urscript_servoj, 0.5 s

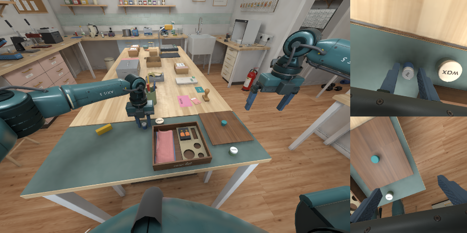R joints 115 72 -102 100 -81 100 -142, 425 -401 165, 0 -1 -100, -19 -98 1, 110. L joints 91 16 -99 69 -86 82 -127, 546 68 25, -1 0 -100, -1 -100 0, 35. Torso joints 381. Base. Camera 113 -13 437, 75 -12 -66, -16 -99 0
servoj([2.0001, 1.2602, -1.7866, 1.7393, -1.4147, 1.7455, -2.4771]) # right
rq_move(0) # right
servoj([1.5810, 0.2713, -1.7324, 1.2059, -1.4996, 1.4323, -2.2239]) # left
rq_move(173) # left
set_torso([0.381])
set_base([0.000, 0.000, 0.0000])

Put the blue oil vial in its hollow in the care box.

rq_move(255) # left
